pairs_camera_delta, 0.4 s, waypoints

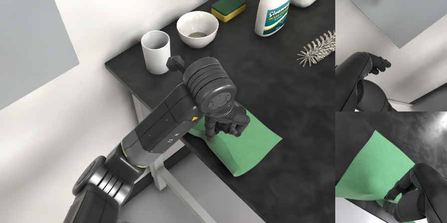R 103 54 768, -18 73 66, 74 -34 58, 0, tips 14 39 124, 18 50 125, 6 45 63, -10 43 56, -22 42 51. L -462 169 540, 7 59 80, 64 59 -49, 96, tips 15 12 123, 21 -106 124, 4 -106 125, -13 -107 122, -28 -104 102. Camera 1605, -7 -59 -80

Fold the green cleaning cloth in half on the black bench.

R: position x=+31 y=-18 z=+21 rotation rx=-11.4 ry=-9.4 rz=+8.5 thumb thumb_x=+3 thumb_y=+18 thumb_z=-7 index index_x=+2 index_y=-18 index_z=-8 middle middle_x=+0 middle_y=-1 middle_z=+1 ring ring_x=-1 ring_y=+0 ring_z=+0 little little_x=+1 little_y=-1 little_z=+0 | L: position x=+0 y=+0 z=+0 rotation rx=+0.1 ry=+0.0 rz=+0.0
